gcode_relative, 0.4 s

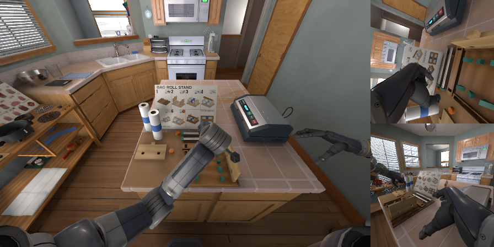R 429 -500 1123, -2 77 -64, 84 36 41, 96, tips 15 -12 123, 20 103 125, 4 106 125, -13 106 122, -29 104 102. L 501 -76 1095, 31 39 -87, -84 53 -6, 26, tips 15 -18 124, 15 -75 125, 6 -44 74, -10 -40 66, -21 -39 59. Base. Head 0 41. Camera 118 -3 1533, 75 0 -66, 0 -100 0

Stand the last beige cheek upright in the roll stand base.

T2 G91 G1 X31.4 Y84.5 Z-23.2 A0.2 B0.3 C-19.7 S26.3
